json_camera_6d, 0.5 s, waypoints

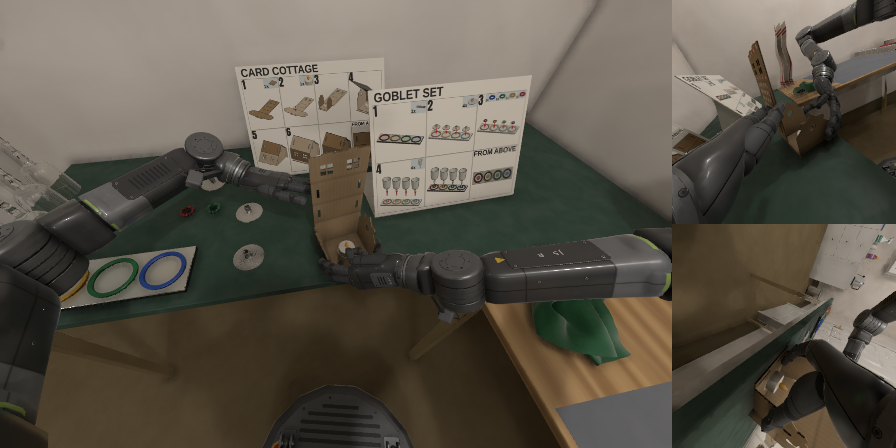R 46 69 524, -25 -39 89, -89 45 -6, 96, tips 15 -7 124, 21 87 126, 4 120 123, -14 121 116, -21 39 60. L -99 -15 539, 40 80 45, -92 33 23, 30, tips 56 -103 75, 26 -143 97, 4 -153 102, -18 -144 98, -40 -122 87. Base. Head 3 40. Camera 474, -1 -64 -77
{"right": {"position": [0.046, 0.069, 0.524], "rotation": [0.380, 0.804, 0.457, -0.890, 0.453, -0.056], "gripper": 0.096, "thumb": [0.015, -0.007, 0.124], "index": [0.021, 0.087, 0.126], "middle": [0.004, 0.120, 0.123], "ring": [-0.014, 0.121, 0.116], "little": [-0.021, 0.039, 0.060]}, "left": {"position": [-0.099, -0.015, 0.539], "rotation": [-0.031, 0.506, -0.862, -0.916, 0.330, 0.227], "gripper": 0.030, "thumb": [0.056, -0.103, 0.075], "index": [0.026, -0.143, 0.097], "middle": [0.004, -0.153, 0.102], "ring": [-0.018, -0.144, 0.098], "little": [-0.040, -0.122, 0.087]}, "base": [0.000, 0.000, 0.000], "head": [0.053, 0.699]}

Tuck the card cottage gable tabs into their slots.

{"right": {"position": [0.048, 0.072, 0.528], "rotation": [0.393, 0.803, 0.448, -0.888, 0.458, -0.044], "gripper": 0.096, "thumb": [0.014, -0.016, 0.121], "index": [0.025, 0.093, 0.125], "middle": [0.004, 0.119, 0.123], "ring": [-0.015, 0.122, 0.116], "little": [-0.021, 0.039, 0.060]}, "left": {"position": [-0.090, 0.006, 0.521], "rotation": [-0.004, 0.558, -0.830, -0.916, 0.331, 0.226], "gripper": 0.030, "thumb": [0.056, -0.104, 0.075], "index": [0.026, -0.142, 0.097], "middle": [0.004, -0.153, 0.102], "ring": [-0.018, -0.144, 0.098], "little": [-0.039, -0.123, 0.085]}, "base": [0.000, 0.000, 0.000], "head": [0.050, 0.699]}
